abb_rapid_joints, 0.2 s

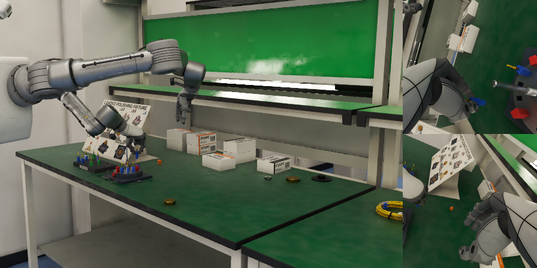R joints 79 85 -80 98 117 -46 -19, 661 -396 242, -5 8 -100, 75 66 2, 40, tips 14 23 134, 26 79 135, 7 79 135, -11 43 71. L joints 89 9 -105 92 29 -69 74, 624 -187 90, 41 29 -87, -70 71 -9, 0, tips 17 -40 133, 18 -62 135, 7 -49 67, -12 -47 60. Torso joints 676. Base. Camera -944 -1372 515, 86 47 -18, 48 -88 0
T_ROB_R: MoveAbsJ [78.7,84.6,-79.6,97.7,117.1,-46.3,-18.6], vmax, fine, tool0;
T_ROB_R: g_MoveTo 39.8;
T_ROB_R: Set_thumb [14.0,22.7,133.8];
T_ROB_R: Set_index [25.9,78.8,135.4];
T_ROB_R: Set_middle [6.8,78.6,134.9];
T_ROB_R: Set_ring [-10.7,43.4,71.2];
T_ROB_L: MoveAbsJ [88.9,9.4,-104.5,92.1,28.8,-68.6,73.6], vmax, fine, tool0;
T_ROB_L: g_MoveTo 0.0;
T_ROB_L: Set_thumb [16.9,-40.3,133.4];
T_ROB_L: Set_index [17.7,-62.1,135.3];
T_ROB_L: Set_middle [7.2,-48.6,67.4];
T_ROB_L: Set_ring [-11.5,-47.0,60.1];
Set_torso [675.8];
Set_base [0.0,0.0,0.0];

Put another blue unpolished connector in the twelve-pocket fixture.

T_ROB_R: MoveAbsJ [79.7,84.6,-80.9,97.6,117.6,-45.9,-18.9], vmax, fine, tool0;
T_ROB_R: g_MoveTo 40.2;
T_ROB_R: Set_thumb [14.2,22.1,133.3];
T_ROB_R: Set_index [26.0,78.5,135.0];
T_ROB_R: Set_middle [6.8,78.3,134.9];
T_ROB_R: Set_ring [-10.7,43.4,71.0];
T_ROB_L: MoveAbsJ [89.4,2.3,-102.9,87.8,34.2,-78.4,78.5], vmax, fine, tool0;
T_ROB_L: Set_thumb [21.9,-79.1,111.5];
T_ROB_L: Set_index [25.7,-21.9,110.2];
T_ROB_L: Set_middle [7.2,-48.6,67.3];
T_ROB_L: Set_ring [-11.6,-47.1,60.1];
